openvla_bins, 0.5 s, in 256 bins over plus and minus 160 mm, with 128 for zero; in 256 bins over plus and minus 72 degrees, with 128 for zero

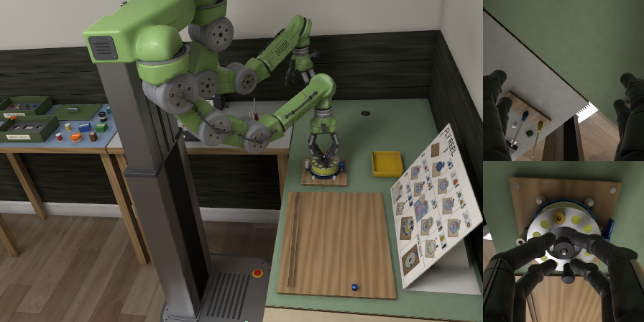R 294 -27 1630, 11 86 49, 99 -3 -16, 16, tips 19 -16 147, 18 16 146, -18 15 147, -18 -17 147. L 245 -293 1846, 12 81 58, 54 44 -72, 126, tips 18 74 147, 18 -74 147, -18 -74 147, -18 74 147. Base. Camera 1041, -12 -81 -58

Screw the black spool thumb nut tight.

128 128 127 121 77 98 0 128 135 128 128 122 128 128 122 128 128 133 128 128 128 128 128 128 128 255 128 128 128 128 128 128 128 128 128 128 128 128 128 128 128
